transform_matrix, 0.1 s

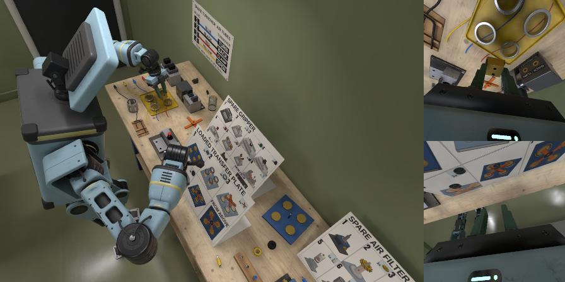R 325 -346 171, 0 0 -100, 0 -100 0, 31. L 465 244 114, 14 -24 -96, 88 47 1, 34. Base. Camera 143 -872 1170, 32 53 -79, 90 -44 6
right matrix: 1.000 -0.002 -0.001 0.325 -0.002 -1.000 0.003 -0.346 -0.001 -0.003 -1.000 0.171; gripper: 0.031
left matrix: -0.448 0.883 0.140 0.465 0.848 0.470 -0.244 0.244 -0.281 0.010 -0.960 0.114; gripper: 0.034
base: 0.000 0.000 0.000

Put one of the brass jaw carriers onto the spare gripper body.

right matrix: 1.000 -0.001 -0.001 0.325 -0.001 -1.000 0.003 -0.347 -0.001 -0.003 -1.000 0.171
left matrix: -0.448 0.883 0.140 0.465 0.848 0.470 -0.244 0.244 -0.281 0.010 -0.960 0.115; gripper: 0.000
base: 0.012 0.002 -0.099
